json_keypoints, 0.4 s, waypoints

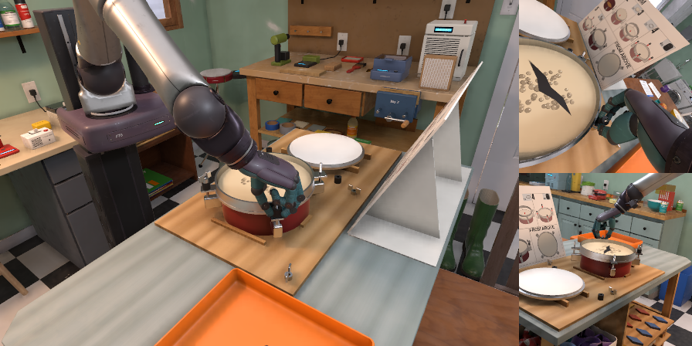R 663 43 94, 0 0 -100, 56 83 0, 10, tips 15 36 124, 24 60 125, 6 62 125, -10 40 64, -21 40 58. Base. Camera 1024 -319 469, -64 58 -50, 69 72 -5
{"arm": {"points": [662.6, 43.1, 214.0, 654.5, 30.4, 94.0, 671.4, 55.3, 94.1], "thumb": [15.1, 35.9, 123.6], "index": [23.6, 59.9, 124.9], "middle": [6.1, 62.1, 124.8], "ring": [-9.7, 40.2, 63.7], "little": [-21.1, 39.7, 57.7]}, "base": [0.0, 0.0, 0.000]}

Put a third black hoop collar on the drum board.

{"arm": {"points": [662.6, 43.9, 231.1, 657.3, 35.4, 111.1, 668.5, 51.9, 111.1], "thumb": [15.8, 46.5, 119.8], "index": [22.2, 53.8, 122.7], "middle": [6.0, 55.9, 122.2], "ring": [-9.7, 40.2, 59.0], "little": [-21.0, 39.9, 54.9]}}
